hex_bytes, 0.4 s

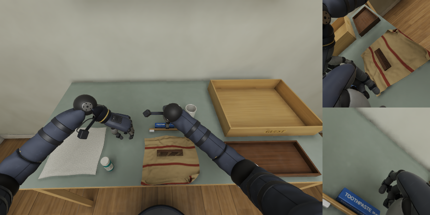R 28 598 431, 0 100 0, -1 0 100, 32, tips 16 14 108, 16 79 109, 6 44 74, -10 40 66, -21 39 59. L -158 548 305, 0 100 0, -100 0 1, 12, tips 15 -27 124, 15 -66 126, 6 -43 75, -10 -40 66, -21 -39 60. Base. Head 0 49. Camera 674, 0 75 66, 100 0 0

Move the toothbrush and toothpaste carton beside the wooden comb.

8058077FE8008008008FF80E7968A380A8898AD7F38239118017E789B8057EF83C800800800800800800DE7800800800800800800800800800800800800800800800800800800800800
